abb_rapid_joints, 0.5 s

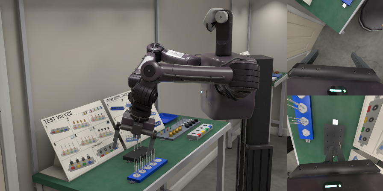R joints 109 39 -123 111 -66 6 -83, 438 -171 910, 0 0 -100, 89 -46 0, 12. L joints 143 70 -138 101 -74 18 -159, 500 384 1061, 23 -14 -96, -96 12 -25, 110. Torso joints 739. Base. Camera 571 1554 1519, -10 -97 -22, -99 10 -2
T_ROB_R: MoveAbsJ [109.0,39.1,-122.7,111.4,-65.8,6.2,-83.1], vmax, fine, tool0;
T_ROB_R: g_MoveTo 11.6;
T_ROB_L: MoveAbsJ [143.3,69.7,-137.8,101.0,-74.0,18.1,-159.3], vmax, fine, tool0;
T_ROB_L: g_MoveTo 110.0;
Set_torso [738.8];
Set_base [0.0,0.0,0.0];

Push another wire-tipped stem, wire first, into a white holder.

T_ROB_R: MoveAbsJ [105.5,40.2,-125.9,106.9,-62.1,3.9,-93.0], vmax, fine, tool0;
T_ROB_L: MoveAbsJ [143.4,69.8,-137.8,101.1,-74.1,18.0,-159.3], vmax, fine, tool0;
